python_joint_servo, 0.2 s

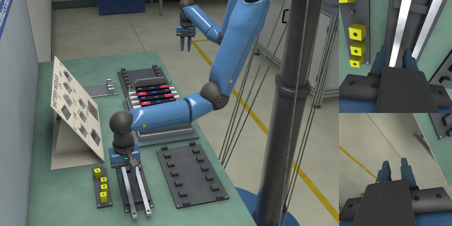R joints 48 6 105 0 -110 -134, 337 -498 117, 0 0 -100, 100 -8 0, 24. L joints 30 13 79 0 -93 -99, 459 435 29, -1 0 -100, -93 -36 1, 33. Torso joints 832. Base. Camera 206 1384 895, 10 -84 -53, -99 -11 0
right.servo_j([0.838, 0.097, 1.830, 0.003, -1.929, -2.330])
right.gripper.move(0.024)
left.servo_j([0.526, 0.234, 1.376, 0.001, -1.616, -1.727])
left.gripper.move(0.033)
torso.move(0.832)
base.move(0.000, 0.000, 0.000)

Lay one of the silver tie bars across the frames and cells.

left.servo_j([0.526, 0.234, 1.338, 0.000, -1.573, -1.726])
base.move(0.000, 0.000, -0.001)
